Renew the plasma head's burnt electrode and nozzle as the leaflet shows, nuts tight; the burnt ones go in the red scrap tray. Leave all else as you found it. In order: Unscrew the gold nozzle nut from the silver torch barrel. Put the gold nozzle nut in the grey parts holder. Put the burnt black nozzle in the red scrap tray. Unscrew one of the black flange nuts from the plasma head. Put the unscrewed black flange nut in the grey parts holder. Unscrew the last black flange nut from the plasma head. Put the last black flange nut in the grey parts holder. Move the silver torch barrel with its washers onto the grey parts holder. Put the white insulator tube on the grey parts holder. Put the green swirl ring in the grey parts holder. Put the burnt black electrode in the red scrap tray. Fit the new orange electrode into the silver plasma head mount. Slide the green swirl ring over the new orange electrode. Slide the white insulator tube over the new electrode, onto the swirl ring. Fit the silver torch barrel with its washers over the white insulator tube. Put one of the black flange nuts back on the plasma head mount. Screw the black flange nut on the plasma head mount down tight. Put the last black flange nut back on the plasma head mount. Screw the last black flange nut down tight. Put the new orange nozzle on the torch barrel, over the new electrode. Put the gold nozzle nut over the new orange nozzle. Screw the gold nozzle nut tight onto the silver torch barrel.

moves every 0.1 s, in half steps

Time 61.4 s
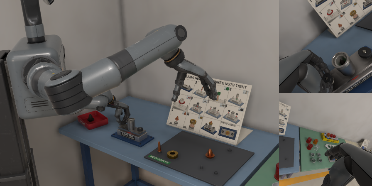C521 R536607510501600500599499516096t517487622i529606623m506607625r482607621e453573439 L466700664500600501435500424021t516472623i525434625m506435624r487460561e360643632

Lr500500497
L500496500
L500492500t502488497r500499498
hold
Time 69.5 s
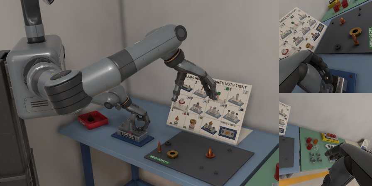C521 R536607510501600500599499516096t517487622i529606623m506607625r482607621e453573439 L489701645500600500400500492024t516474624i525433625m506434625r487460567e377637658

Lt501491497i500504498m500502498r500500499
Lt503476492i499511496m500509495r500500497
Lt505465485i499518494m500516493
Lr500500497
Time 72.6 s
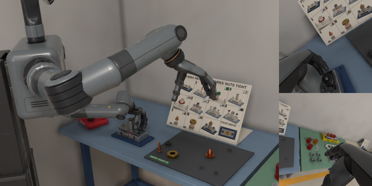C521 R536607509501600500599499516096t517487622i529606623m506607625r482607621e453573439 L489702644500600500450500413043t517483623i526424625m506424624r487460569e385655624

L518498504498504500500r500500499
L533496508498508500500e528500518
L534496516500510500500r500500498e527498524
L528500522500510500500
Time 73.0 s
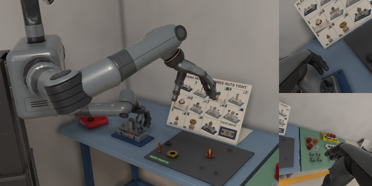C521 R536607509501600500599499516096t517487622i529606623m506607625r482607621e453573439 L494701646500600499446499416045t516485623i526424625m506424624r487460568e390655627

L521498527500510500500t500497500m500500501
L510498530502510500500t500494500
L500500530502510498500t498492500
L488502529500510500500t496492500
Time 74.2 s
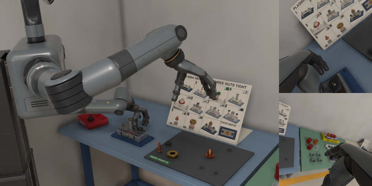C521 R536607510501600500599499516096t517487622i529606623m506607625r482607621e453573439 L490701650500600500435500424043t510483623i526424625m506424625r487459566e383653631

L519498476500500500500t507502501
L528498485t508499501
L531498498t507496501
R504502500 L529498510t506493500
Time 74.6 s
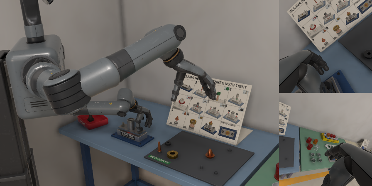C521 R536607509501600501599499516096t517487622i529606623m506607625r482607621e453573439 L494701646500600500434500425050t516490624i526424625m506424625r487459566e388654630

L520500521t504491500e518500514
R500500504 L510500530t501490499
L498500532t499491499
L488498531t497492499
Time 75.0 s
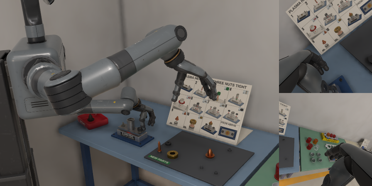C521 R536607509501600500599499516096t517487622i529606623m506607625r482607621e453573439 L498701650500600499435499424041t523481623i526424625m506424625r487459566e390654633

R500498504 L477500525t494496499
L470502516t492501500
L469502504t493505501
L471502492t494509501
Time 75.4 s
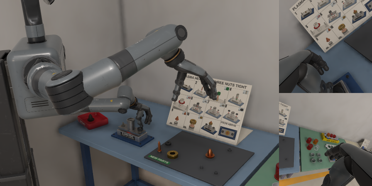C521 R536607510501600500599499516096t517487622i529606623m506607625r482607621e454573439 L493701654500600500435500424032t517473622i526424625m506424625r487459566e386653634

R499500496 L478502481t496511502
L489502472t498512501
L502502470t501511501
L512500471t503509501
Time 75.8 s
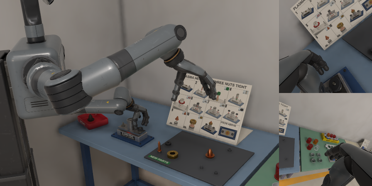C521 R536607510501600500599499516096t517487622i529606623m506607625r482607621e453573439 L490701650500600500435500424043t511483623i526424625m506424625r487459566e383653631

L523500477t505505501
R500500498 L528500485t506501501
L529500498t506497500
L527498509t505494500
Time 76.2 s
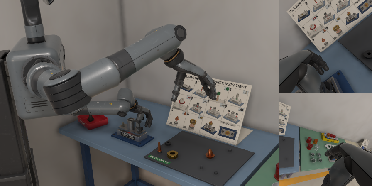C521 R536607509501600501599499516096t517487622i529606623m506607625r482607621e453573439 L495701646500600500434500425051t516491624i526424625m506424625r487459566e388655630

R501502504 L517498522t503492500
R501500504 L509500527t501491500
L498500530t499490499e500494518
L488500531t496490499
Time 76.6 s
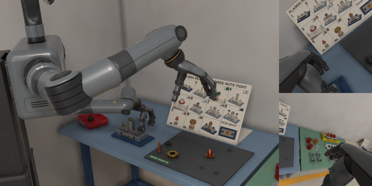C521 R536607509501600501599499516096t517487622i529606623m506607625r482607621e453573439 L498701650500600499435499424046t524486624i526424625m506424625r487459566e390654632

L476500529t494492499
R497498506 L467500524t490495499
L465502508t490503500
R496498500 L471504492t493506501
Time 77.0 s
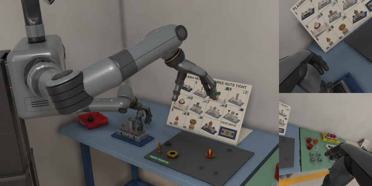C521 R536607510501600500599499516096t517487622i529606623m506607625r482607621e454573439 L492701654500600500435500424034t517474622i526424625m506424625r487459566e385653634

R499500494 L481502477t496508501
L492500471t499508501
L503498472t501507501
R500500498 L513500473t503506501
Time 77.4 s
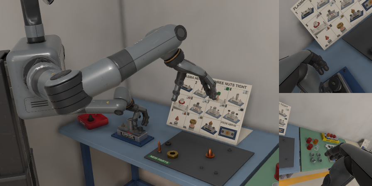C521 R536607510501600500599499516096t517487622i529606623m506607625r482607621e453573439 L489701650499600500435500424042t511482623i526424625m506424625r487459566e383653631

L523500479t505503500
L528498485t507500500
L531498498t507496500
L529498510t506493500
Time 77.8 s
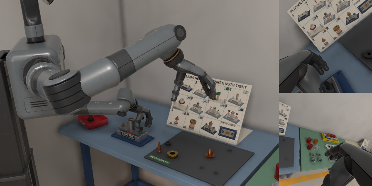C521 R536607509501600501599499516096t517487622i529606623m506607625r482607621e453573439 L494701646500600500434500424050t515491624i526424625m506424625r487459566e388654630

R502502502 L520500521t504491500
R501500506 L510500530t502489500
L498498532t500489500
L488500531t497491499
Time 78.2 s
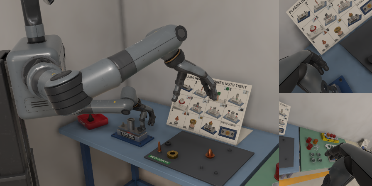C521 R536607509501600500599499516096t517487622i529606623m506607625r482607621e453573439 L498701650500600499435499424042t524482624i526424625m506424625r487459566e390654632

L478502528500506500500t494495499
L472502517500512500500t493500500e467488522
L469502502500514500500t493505500
L473502489500514500500t494509501
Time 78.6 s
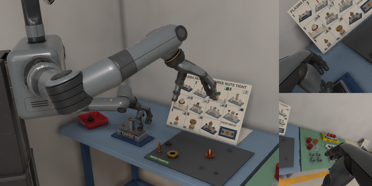C521 R536607510501600500599499516096t517487622i529606623m506607625r482607621e453573439 L493700654500600499430500429031t518471622i526424625m506424625r487459566e385652635

R498500498 L483502478500514500500t496512501
L492502469500514500500t498513502
R500500496 L504502466500514500500t501512501
R500500496 L510500469500514500500t503509501
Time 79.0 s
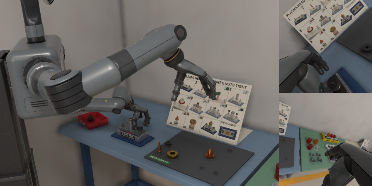C521 R536607510501600500599499516096t517487622i529606623m506607625r482607621e453573439 L491701649500600500423500436044t511484623i526424625m506424625r487459566e381651636

L497500473500514500500t505504501
L482502482500514500500t506500501
L481502492t503496500
R500500502 L492500499t501495500
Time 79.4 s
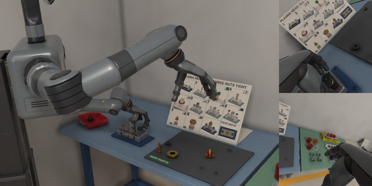C521 R536607509501600500599499516096t517487622i529606623m506607625r482607621e453573439 L489701644500600500418500443047t517487624i526424625m506424625r487459566e378650636

R500500502 L498500502
Lt500497500
L506500501
L527498497502494500500
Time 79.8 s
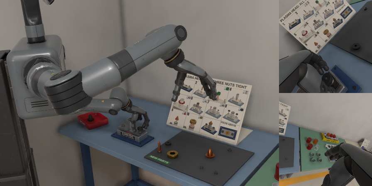C521 R536607509501600500599499516096t517487622i529606623m506607625r482607621e453573439 L489701645500600500418500443043t517483624i526424625m506424625r487459566e378650636

L545494496502488500500
L542496505502486500500
L530498522500486500500
L516500530500486500500t499497499
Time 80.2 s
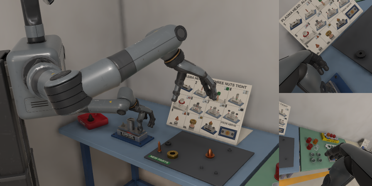C521 R536607509501600501599499516096t517487622i529606623m506607625r482607621e453573439 L497700646499600500423500436046t518486624i526424625m506424625r487459566e388653634

L506500533500486500500t498495499
L496500536502486500500t496494499e501498506
L484500534502488500500t494495499
L472502529500488500500t492498500
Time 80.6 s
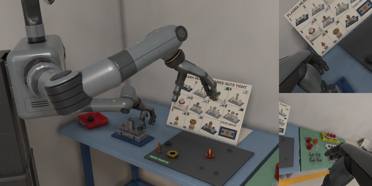C521 R536607509501600501599499516096t517487622i529606623m506607625r482607621e453573439 L498700651500600500431500428037t521478623i526424625m506424625r487459566e389653634

R498498504 L465502520500488500500t493503500
R496498500 L465502504t494506501
L471502488t496508501
L480500479500500500500t499508501
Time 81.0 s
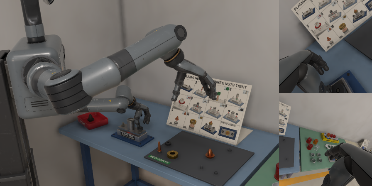C521 R536607510501600500599499516096t517487622i529606623m506607625r482607621e453573439 L491700654500600500435500424037t512478623i526424625m506424625r487459566e384653633

L491500473t502508501
L503500472t503506500
L511500473t505504500
R500500498 L521500478t506501500
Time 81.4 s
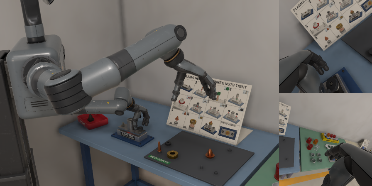C521 R536607510501600500599499516096t517487622i529606623m506607625r482607621e453573439 L490700648500600500435500424047t512488623i526424625m506424625r487459566e384654630

L528498487t507498500
L528498500t506495500
L527500509t505492500
R501500504 L519500523t503491500
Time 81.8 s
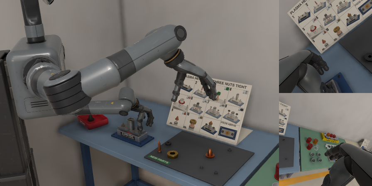C521 R536607509501600501599499516096t517487622i529606623m506607625r482607621e453573439 L496700647500600500435500424047t519487623i526424625m506424625r487459566e389655630

L509500527t500493500
L497500528t498495500
L487500527t496498500
L477500519t495502500
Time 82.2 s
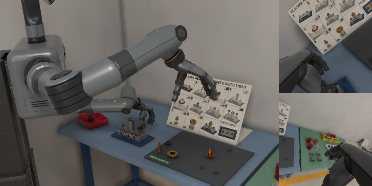C521 R536607509501600500599499516096t517487622i529606623m506607625r482607621e453573439 L497700652500600500435500424037t521477623i526424625m506424625r487459566e390654632

L472500511t495504500e474492511
L470502500t496507501
L473502491t497509501
L480502479t499510501
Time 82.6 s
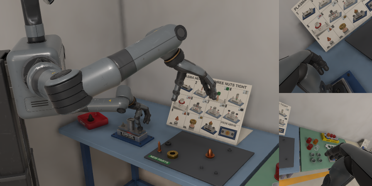C521 R536607510501600500599499516096t517487622i529606623m506607625r482607621e453573439 L491700654500600500435500424037t515478623i526424625m506424625r487459566e384653633

L489502472t500509501
L502500470t502507501
L510500469t504503500
L502502472t504499500
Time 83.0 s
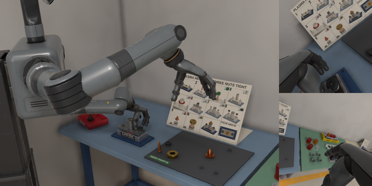C521 R536607509501600500599499516096t517487622i529606623m506607625r482607621e453573439 L490700648500600500435500424048t515488624i526424625m506424625r487459566e384654630

R500500500 L487502476t503497500
L485502488t501496500
R498498502 Lt500496500
L498500500
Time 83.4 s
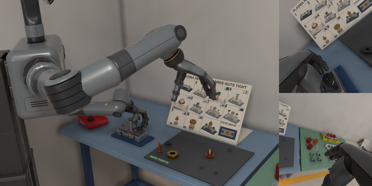C521 R536607509501600500599499516096t517487622i529606623m506607625r482607621e453573439 L489700645500600500435500424044t517484624i526424625m506424625r487459566e382654629

L500500500
Lt500497500i500503500m500503500
Lt500492500i499508500m500509500
Lt500488500i499512500m500513500
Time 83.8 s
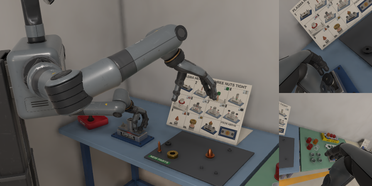C521 R536607510501600500599499516096t517487622i529606623m506607625r482607621e453573439 L489701645500600500435500424037t517481624i526427625m506427625r487459566e382654629

Lt500488500i499512500m500513500
R500500500 Lt500489500i500505500m500506500
Lt500498499i500501499m500502499
Lt501493497i500503498m500503497r500500499
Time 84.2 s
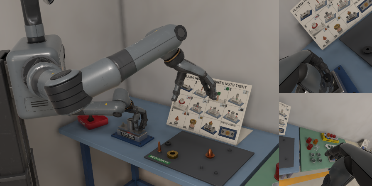C521 R536607510501600500599499516096t517487622i529606623m506607625r482607621e453573439 L489700645500600500435500424023t517474625i525434625m506435626r487459566e382654629

Lt501488496i500506498m500506497r500500497
Lt501487496i499507498m500506497
Lt501487497m500507498r500500497
Lr500500497
